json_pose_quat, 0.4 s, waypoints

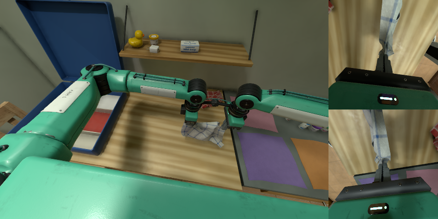R 466 -231 137, 0 0 -100, 100 -1 0, 2. L 468 -57 135, 0 0 -100, -100 0 0, 2. Base. Head 9 52. Camera 130 10 647, 61 9 -79, 15 -99 0
{"right": {"position": [0.466, -0.231, 0.137], "rotation": [0.001, -0.709, -0.705, -0.002], "gripper": 0.002}, "left": {"position": [0.468, -0.057, 0.135], "rotation": [0.001, 0.706, -0.708, 0.002], "gripper": 0.002}, "base": [0.000, 0.000, 0.000], "head": [0.152, 0.899]}

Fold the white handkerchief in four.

{"right": {"position": [0.491, -0.195, 0.173], "rotation": [-0.010, -0.709, -0.705, -0.011], "gripper": 0.000}, "left": {"position": [0.493, -0.008, 0.171], "rotation": [-0.011, 0.706, -0.708, 0.011], "gripper": 0.000}, "head": [0.149, 0.899]}
